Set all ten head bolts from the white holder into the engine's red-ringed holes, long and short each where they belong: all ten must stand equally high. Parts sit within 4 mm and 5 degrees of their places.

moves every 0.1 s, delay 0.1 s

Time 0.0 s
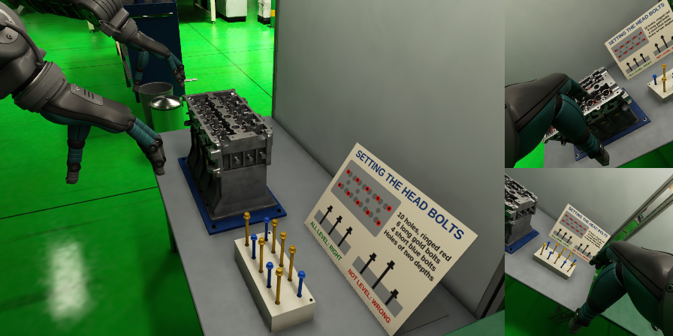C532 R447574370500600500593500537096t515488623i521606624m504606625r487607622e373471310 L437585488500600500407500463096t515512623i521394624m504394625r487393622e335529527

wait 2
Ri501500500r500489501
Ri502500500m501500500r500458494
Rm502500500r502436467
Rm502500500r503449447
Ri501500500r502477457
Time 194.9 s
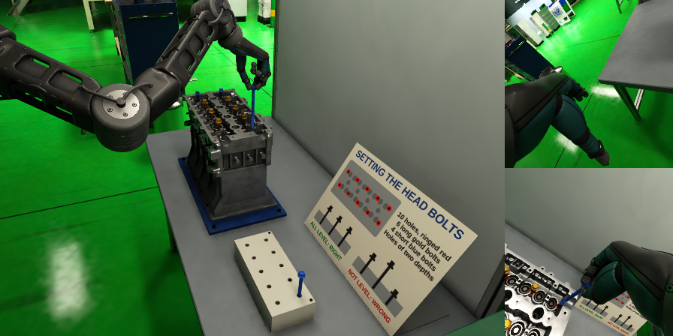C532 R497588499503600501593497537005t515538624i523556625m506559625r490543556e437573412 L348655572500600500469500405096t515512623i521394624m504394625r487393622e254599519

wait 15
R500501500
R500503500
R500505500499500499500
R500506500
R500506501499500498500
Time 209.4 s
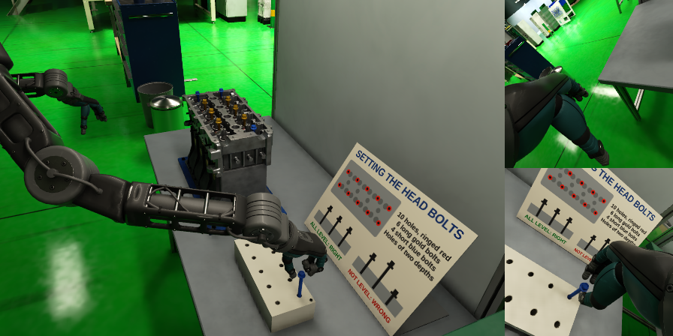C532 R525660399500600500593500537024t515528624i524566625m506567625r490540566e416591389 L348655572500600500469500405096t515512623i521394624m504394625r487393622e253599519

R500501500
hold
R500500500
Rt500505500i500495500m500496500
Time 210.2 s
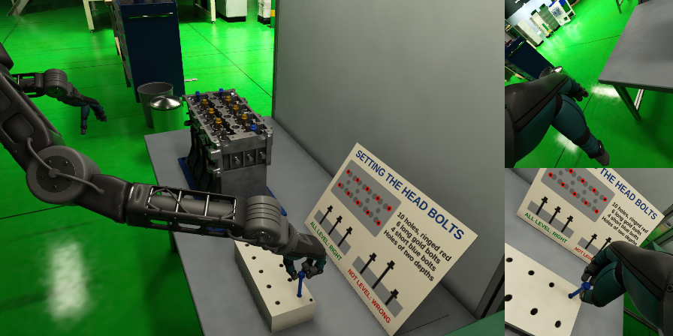C532 R525661399500600500593500537014t515533624i524561626m506562625r490540566e416591390 L348655572500600500469500405096t515512623i521394624m504394625r487393622e253599519

Ri500494500m500496500
Rt500499500i500499500m500495500
Rt500503499i499497499m500499500
Rt501509497i499496498m500499498r500500498
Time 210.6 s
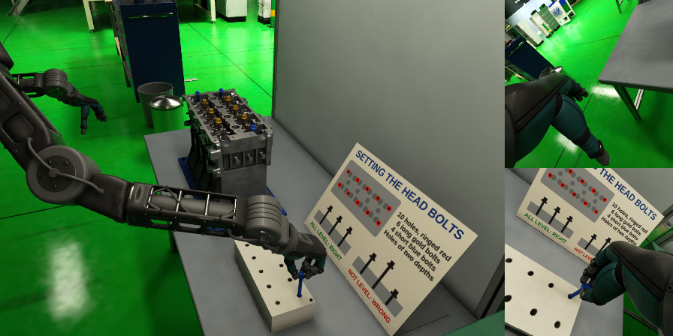C532 R525660399500600500593500537009t515534625i524557626m506559625r490540566e417591390 L348655572500600500469500405096t515512623i521394624m504394625r487393622e253599519

Rm500500499r500500497
Ri499496499m500498499
Rr500500497
Rt500506499m500497499r500500497
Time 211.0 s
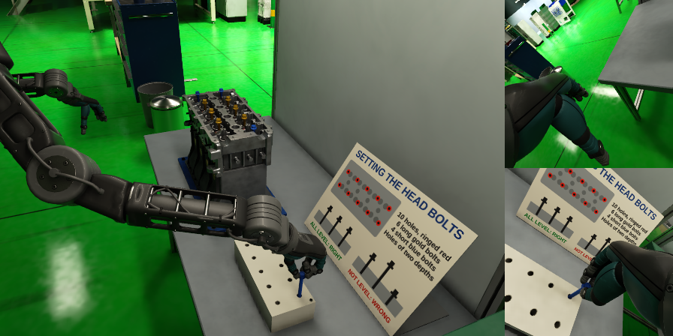C532 R525660399500600500593500537007t515536624i524556626m506559625r490540563e417591390 L348655572500600500469500405096t515512623i521394624m504394625r487393622e253599519

hold
Rr500501498
hold
hold
R499497500
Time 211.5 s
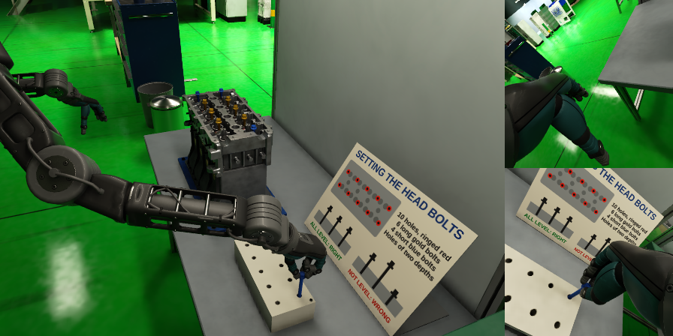C532 R525660399500600500593500537006t515536624i524556626m506558625r490541560e417591390 L348655572500600500469500405096t515512623i521394624m504394625r487393622e253599519

R499492499r500500501
R500483499t501508498i499495499m500496499
R502476500
R501468500t501510497i499494498m500495498r500501499
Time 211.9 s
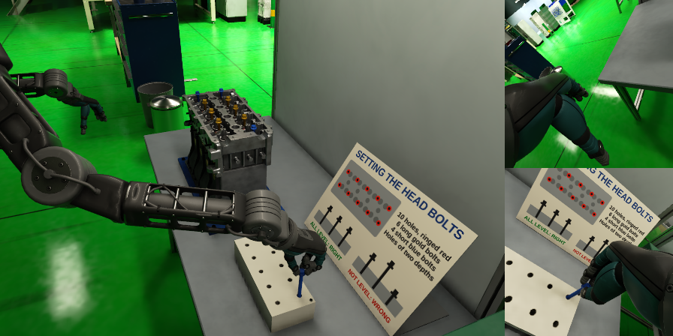C532 R525656398500600500593500537006t515536624i524555626m506559625r490541561e416591388 L348655572500600500469500405096t515512623i521394624m504394625r487393622e253599519

R500462501t501512496i499493497m500494497r500501498
R498456502t501513496m500493497
R498454506t502515495i498493498r500501498
R495455512m499492497r500501498e497490487
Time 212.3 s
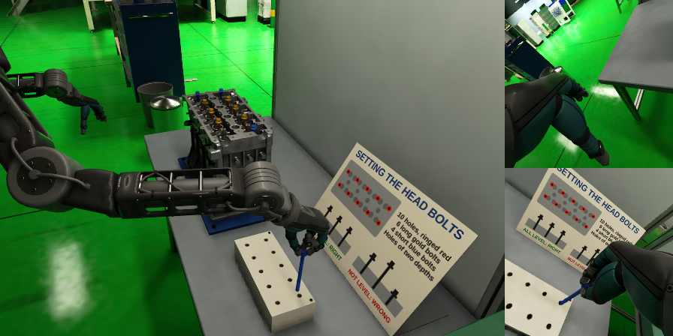C532 R524640399500600500593500537005t514537624i524554625m507559626r490542559e414588383 L348655572500600500469500405096t515512623i521394624m504394625r487393622e253599519

R493459518e497492489
R489465524e496495492
R487469529
R485472532
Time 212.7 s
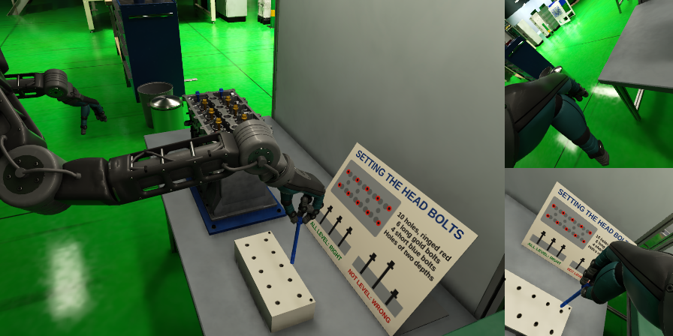C532 R522626405500600500593500537004t514537624i524554626m506558626r490543557e412585378 L348655572500600500469500405096t515512623i521394624m504394625r487393622e253599519

R484473534
R482474533500500500500
R482473532t503514495m500491495r500500499
R482473533
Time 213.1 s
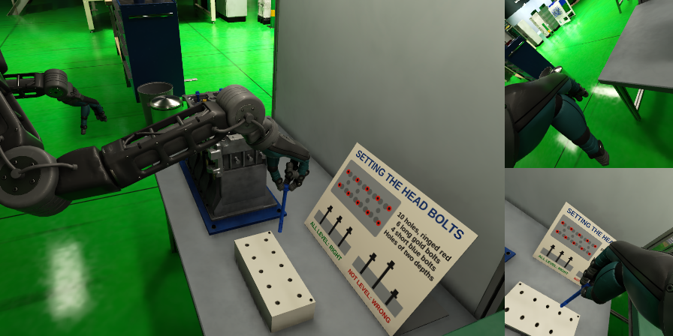C532 R515614419501600500593500537004t514537624i524554626m506558626r490543557e411585377 L348655572500600500469500405096t515512623i521394624m504394625r487393622e254599519

R483472535501500500500
R483473536
R483473535
R483473534500500499500
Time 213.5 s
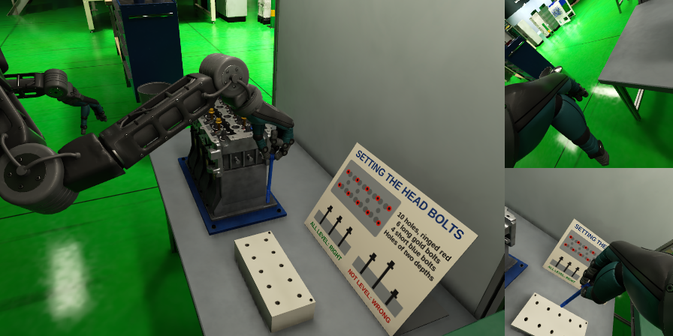C532 R507602434501600500593499537004t515537624i524554626m506558626r490543556e413585378 L348655572500600500469500405096t515512623i521394624m504394625r487393622e254599519

R483473533e512491504
R483474534
R483474534
R482475534
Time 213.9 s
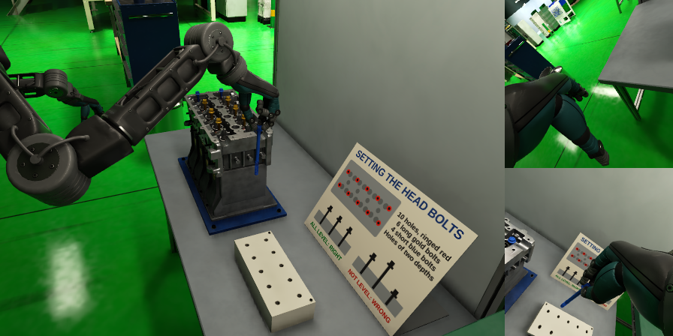C532 R501593446502600500593498537004t515537624i524554626m506558626r490543556e417582380 L348655572500600500469500405096t515512623i521394624m504394625r487393622e254599519

R481477534501499500500
R480480536
R480483538
R481487539500500500500e519481512
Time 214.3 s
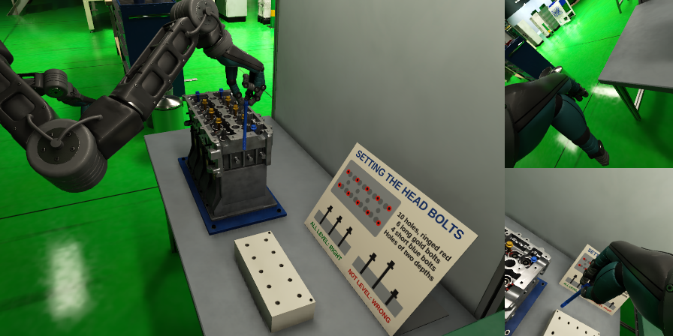C532 R492582463502600501593497537004t515537624i524554626m506558626r490543556e424578385 L348655572500600500469500405096t515512623i521394624m504394625r487393622e253599519

R481492539
R480497540
R480500540
R482504538
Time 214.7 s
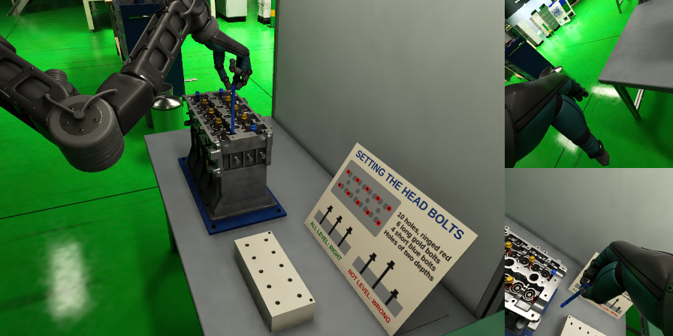C532 R485580477502600501593498537004t515537624i524554626m506558626r490543556e431570390 L348655572500600500469500405096t515512623i521394624m504394625r487393622e253599519

R485508534
R490515523
R495519512
R498518503
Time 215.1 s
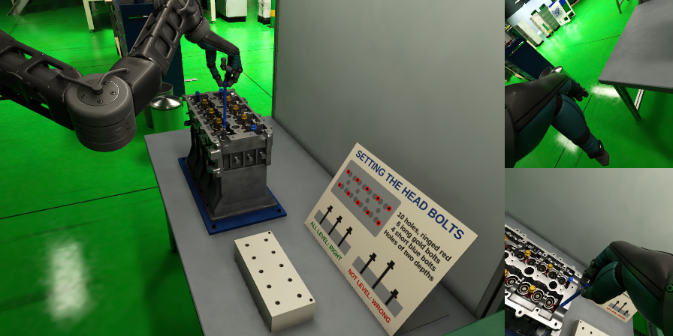C532 R479583490503600501593497537004t515538624i524554626m506558626r490543556e436563395 L348654572500600500469500405096t515512623i521394624m504394625r487393622e253599519

R499512501e499499497
Re499499497
R501501500
hold
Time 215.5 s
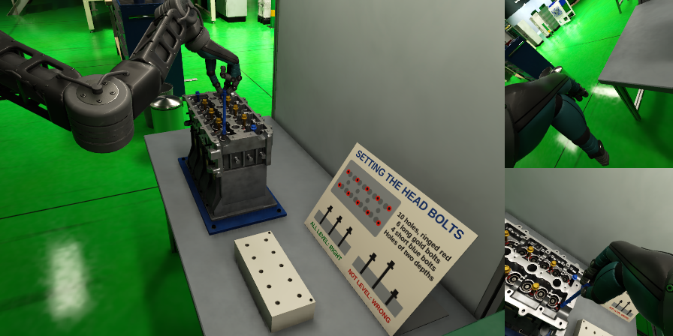C532 R478588491502600501593498537004t515538624i524554626m506558626r490543556e436563394 L348654572500600500469500405096t515512623i521394624m504394625r487393622e253599519

hold
hold
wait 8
Rt503513496i498492497m500490495
hold
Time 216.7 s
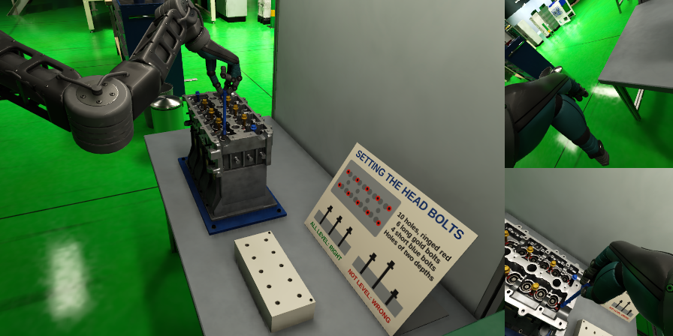C532 R478588491502600501593498537004t515537624i524554626m506558626r490543556e436564394 L348655572500600500469500405096t515512623i521394624m504394625r487393622e254599519

hold
hold
hold
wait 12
R500501501500500498500
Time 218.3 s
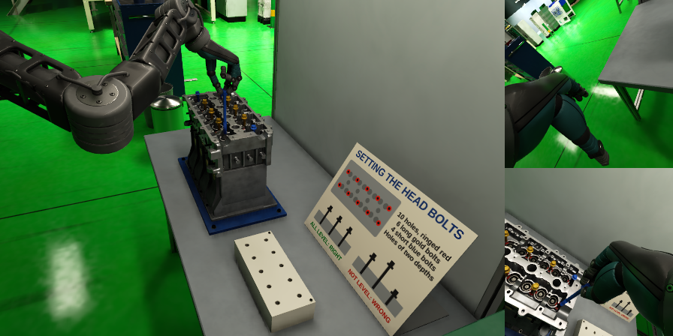C532 R478588491502600501593498537005t515537624i524554626m507558626r490543556e436564394 L348655572500600500469500405096t515512623i521394624m504394625r487393622e254599519

R500503502500500497500
R500507501
R500511500500500499500
R500513499i499494497m499490494
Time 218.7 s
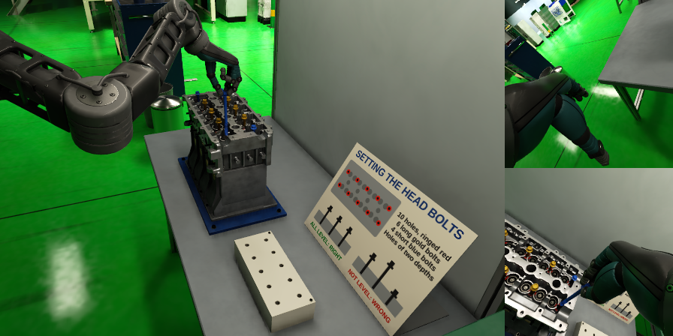C532 R478590492505600501593495537005t515537624i524554626m507558626r490543556e436564394 L348655572500600500469500405096t515512623i521394624m504394625r487393622e254599519

R500513500
R500510500
R500507500
R500504500
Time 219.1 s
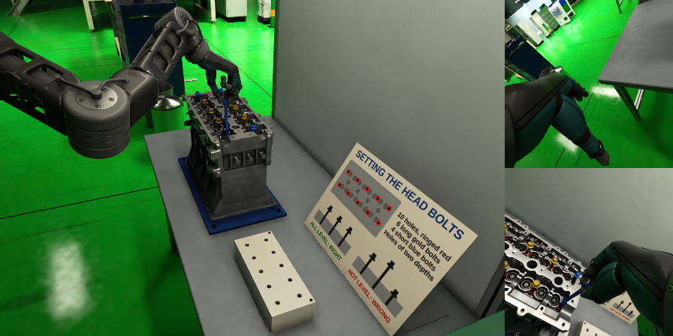C532 R478595491505600501593495537005t515537625i524554625m506558625r490543556e435565393 L348655572500600500469500405096t515512623i521394624m504394625r487393622e254599519

hold
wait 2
R500500500
R501501500499500501500
R501503500
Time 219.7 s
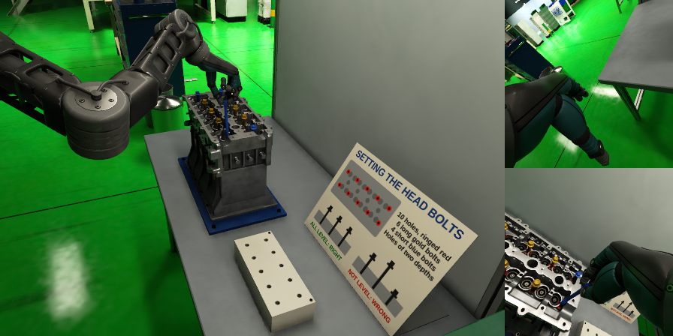C532 R478596491505600501593495537005t515537625i524554625m506558625r490543556e435566393 L348655572500600500469500405096t515512623i521394624m504394625r487393622e254599519

R501503501499500502500
R500503500
R500503500499500501500
hold
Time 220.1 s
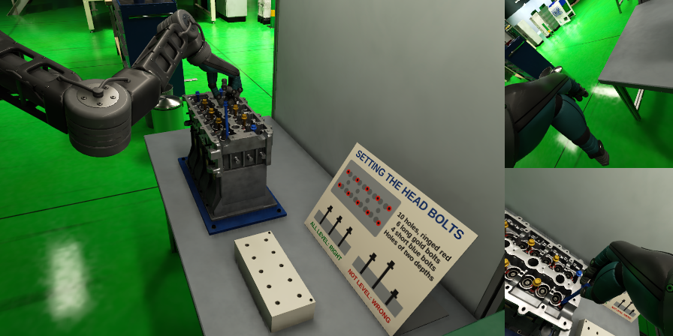C532 R479597492503600500593497537004t515537625i524554625m506558625r490543556e435565394 L348655572500600500469500405096t515512623i521394624m504394625r487393622e253599519

hold
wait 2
R499504499500500501500
R499504499500500502500
R499505499
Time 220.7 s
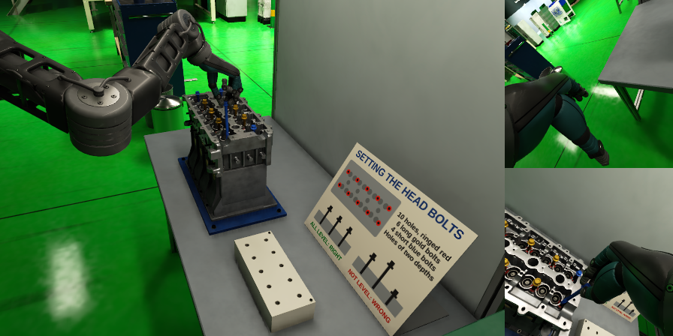C532 R479597492503600499593497537004t515537625i524554625m506558625r490543556e435565394 L348655572500600500469500405096t515512623i521394624m504394625r487393622e254599519

hold
R499506498499500501500
hold
hold
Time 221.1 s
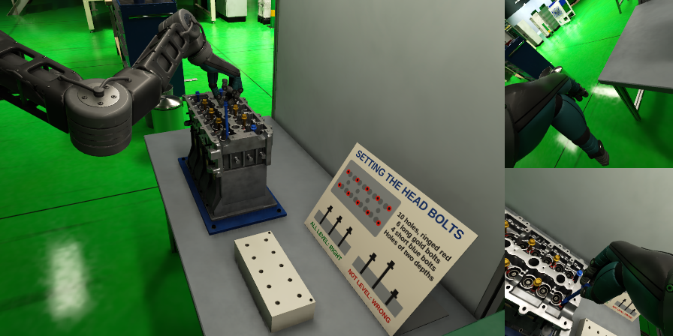C532 R479597492502600500593498537004t515537625i524553625m506558625r490543556e435565394 L348655572500600500469500405096t515512623i521394624m504394625r487393622e254599519

hold
R498503499
R498500499
R499497499
R500494499
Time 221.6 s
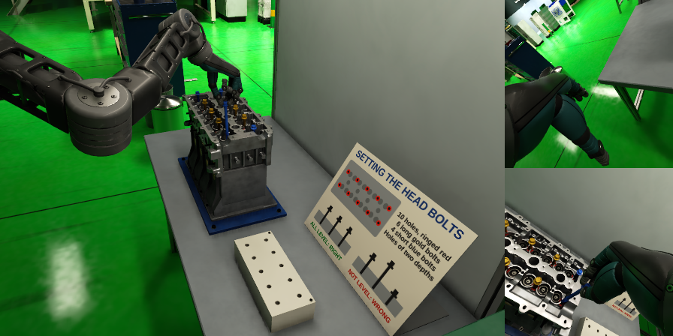C532 R478597491501600499593499537005t515536625i524553625m506558625r490543556e435565394 L348655572500600500469500405096t515512623i521394624m504394625r487393622e254599519

R501494500
hold
hold
hold
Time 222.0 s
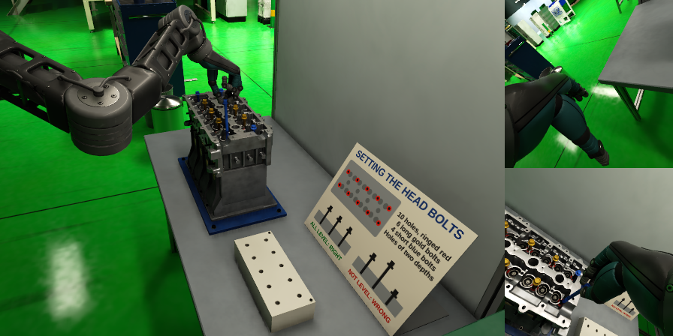C532 R479595491501600499593499537005t515536625i524554625m506558625r490543556e436564394 L348655572500600500469500405096t515512623i521394624m504394625r487393622e253599519

R500500500500500501500
Rt502515495i498495499
R501500500500500501500
R501501500500500501500
R501501501500500502500
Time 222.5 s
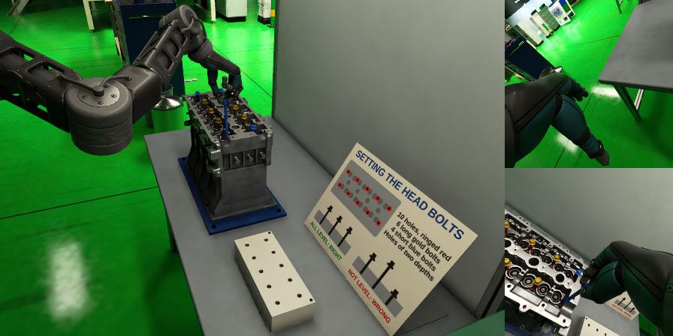C532 R479595491500600499593501537005t515537625i524554626m506558625r490543556e436564395 L348655572500600500469500405096t515512623i521394624m504394625r487393622e253599519

hold
hold
hold
R500499500501500500500
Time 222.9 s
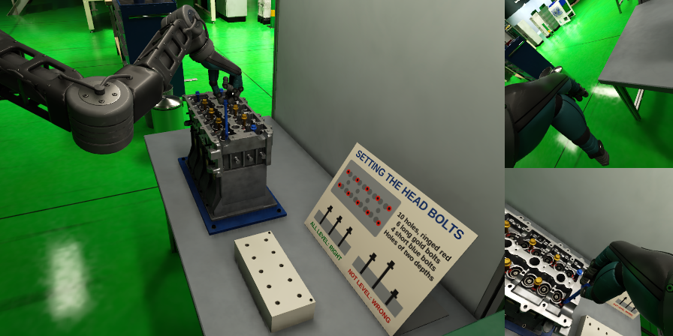C532 R479595491498600499593502537005t515537625i524554626m506558625r490543556e436564395 L348655572500600500469500405096t515512623i521394624m504394625r487393622e254599519

hold
R500500499502501500500e498501496
R500500499503501500500
R500501499503500501500
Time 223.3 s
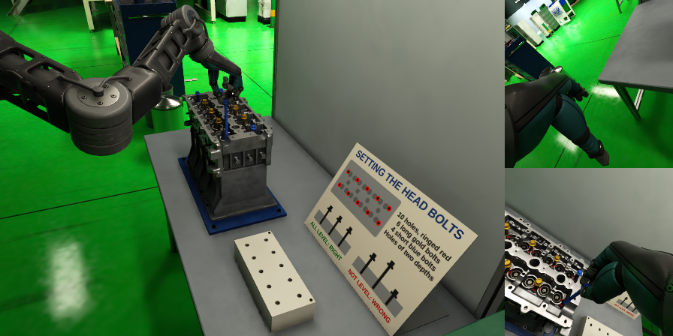C532 R479595491498600501593501537005t515537625i524554626m506558625r490543556e435564394 L348654572500600500469500405096t515512623i521394624m504394625r487393622e253599519

hold
R500499500501500500500
hold
hold
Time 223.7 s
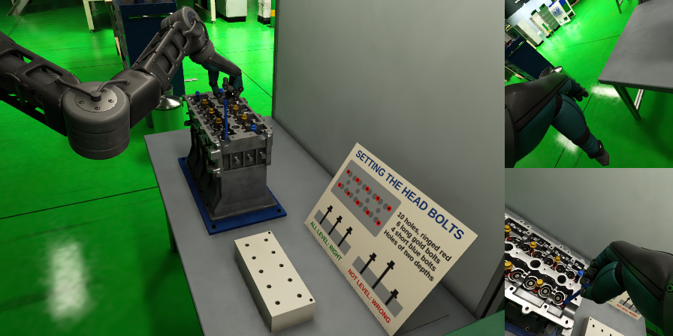C532 R479595491497600503593501537005t515537625i524554626m506558625r490543556e435566393 L348655572500600500469500405096t515512623i521394624m504394625r487393622e254599519

hold
R500502500
R500503501
R500505501
R500505500
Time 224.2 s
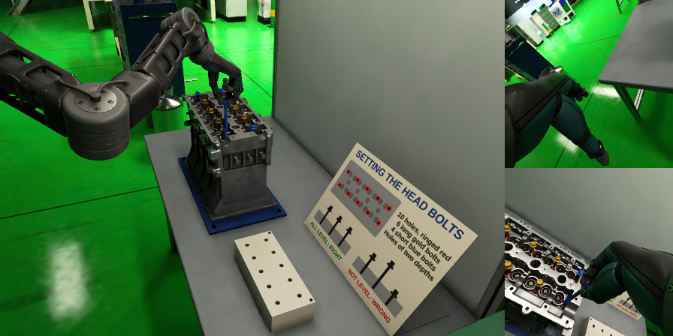C532 R479596491498600503593501537005t515537625i524554626m506558625r490543556e434566393 L348655572500600500469500405096t515512623i521394624m504394625r487393622e254599519

R500506500t501515495m499491496
R500506500
hold
hold
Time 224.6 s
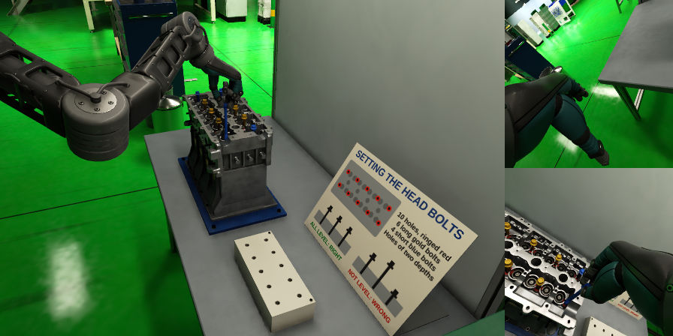C532 R479598491498600503593501537004t515537625i524554626m506558625r490543556e434566393 L348655572500600500469500405096t515512623i521394624m504394625r487393622e254599519

hold
R500505500
R500510500
R499516499
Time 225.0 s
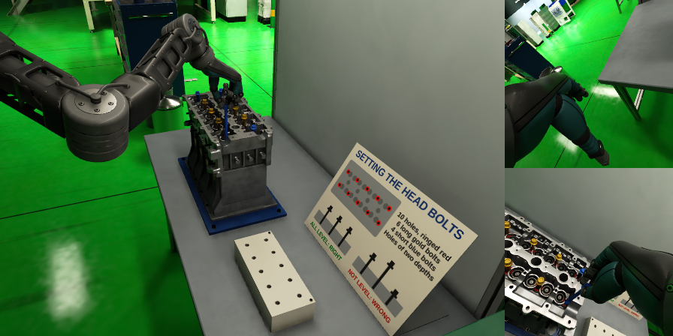C532 R479600491498600503593501537004t515537624i524554626m505558625r490543556e434567393 L348655572500600500469500405096t515512623i521394624m504394625r487393622e254599519

R499518499
R500520499
R500520500
R500519500e499500498
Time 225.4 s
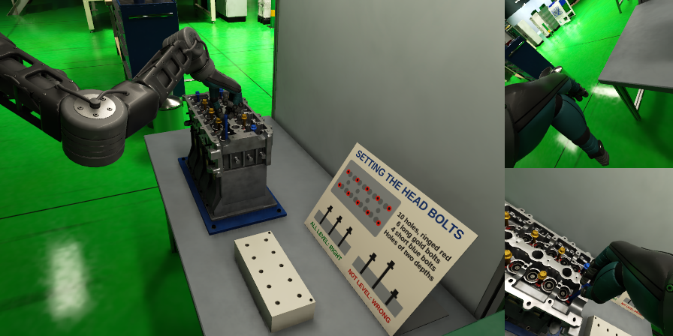C532 R479607491498600503593501537004t515537624i524554626m505558625r490543556e433569392 L348655572500600500469500405096t515512623i521394624m504394625r487393622e254599519

R500517500
R500514500t500512496m501492496
R499512500t500510497i499496498
R500509500
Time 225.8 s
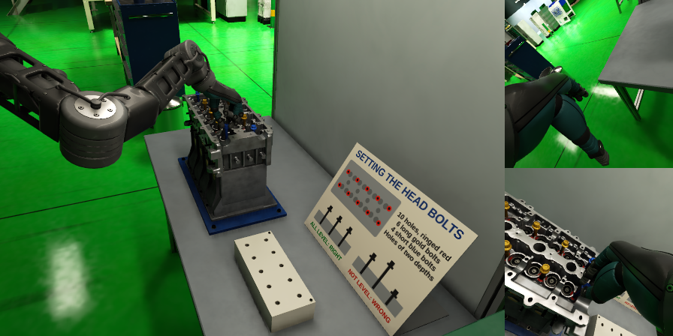C532 R478614491498600503593501537005t515537625i524554626m506558625r490543556e432569392 L348655572500600500469500405096t515512623i521394624m504394625r487393622e254599519

R500507500m500493496
R501505501
R500504501
hold
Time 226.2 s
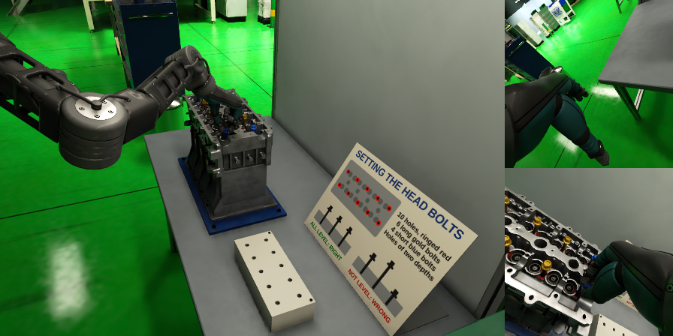C532 R479617491498600503593501537005t514537625i524554625m507558625r490543556e432570392 L348655572500600500469500405096t515512623i521394624m504394625r487393622e254599519

R500501500
hold
hold
Rt501508497i499497499m499494497
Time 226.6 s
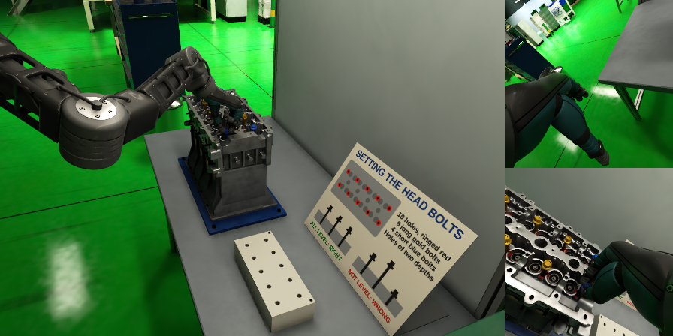C532 R479617491498600503593501537005t514537625i524554625m507559625r490543556e432570392 L348655572500600500469500405096t515512623i521394624m504394625r487393622e254599519

Rt500503499i500499500m500498499
Rt500499500i500501500m500501500
Rt500497500i500503500m501503500
Rt500495500i500505500m500505500
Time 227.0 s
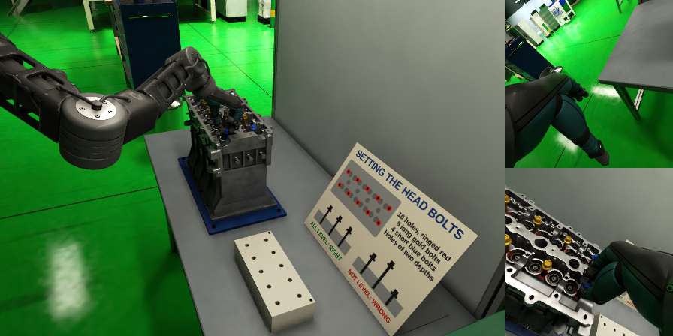C532 R479617491498600503593501537007t514536625i524555626m506559625r490543556e432570392 L348655572500600500469500405096t515512623i521394624m504394625r487393622e254599519

Rt501491500i500513500m500510500r500498504
Rt501493500i500510500m500506500r500497506
Rt501496500i500506500m500502500r500497507
Rm500498500r500499506
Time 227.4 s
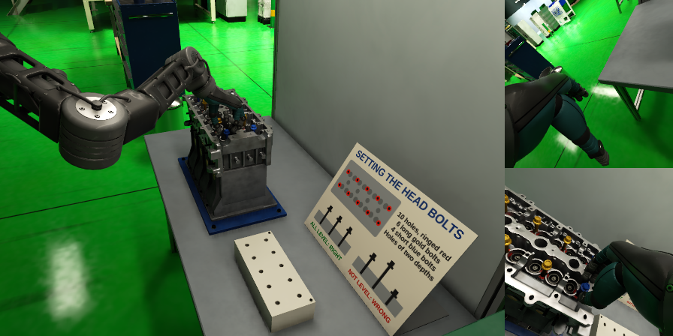C532 R479617491498600503593501537025t515527625i524566626m507568625r490540561e432570392 L348655572500600500469500405096t515512623i521394624m504394625r487393622e254599519

Ri500499500
hold
hold
R500497500t500489500i500512500m500512500r500500501
R500493500t500477500i500524500m500524500
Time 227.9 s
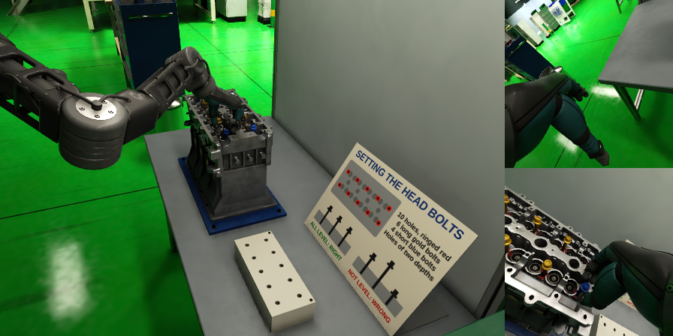C532 R479617491498600503593501537024t515527625i524566626m507566625r490540565e432570392 L348655572500600500469500405096t515512623i521394624m504394625r487393622e254599519

R500486500t500467500i500533500m500531501
R501481500t500473499i499526499m500529500
R500475499t500482497
R499471499t500492498i500507498e503494500
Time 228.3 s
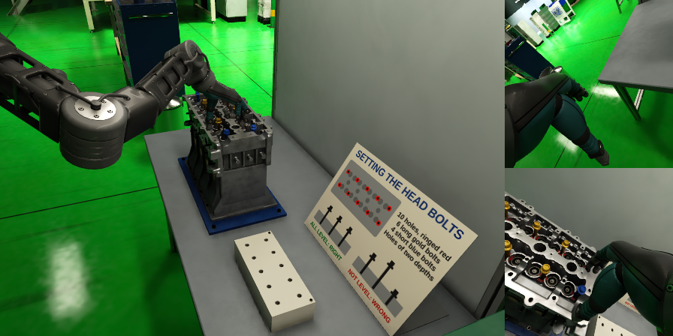C532 R478613491498600504593501537079t515500626i524595627m507593626r490540566e432569392 L348655572500600500469500405096t515512623i521394624m504394625r487393622e254599519

R496468497
R494467495499500499500
R490467492498500499500
R487469489497500499500
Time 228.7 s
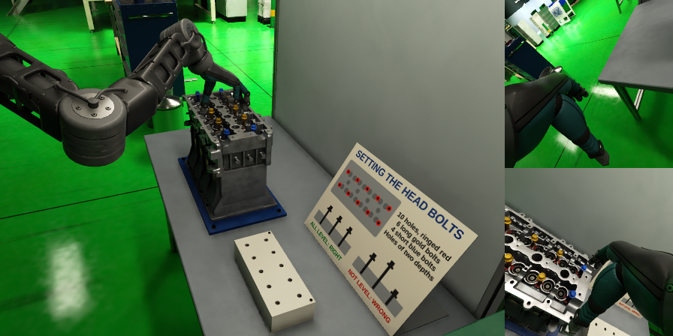C532 R477600490498600503593500537096t515488623i524605624m507606626r490540566e433568392 L348655572500600500469500405096t515512623i521394624m504394625r487393622e253599519

R486472488
R486475489498500499500
R488479491
R490482493
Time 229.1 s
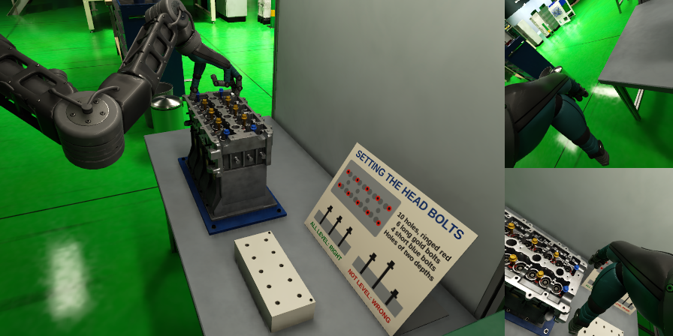C532 R473589486499600501593500537096t515488623i524606624m507606626r490540566e432569391 L348655572500600500469500405096t515512623i521394624m504394625r487393622e253599519

R494487495e500498497
R496492497
hold
R499499500
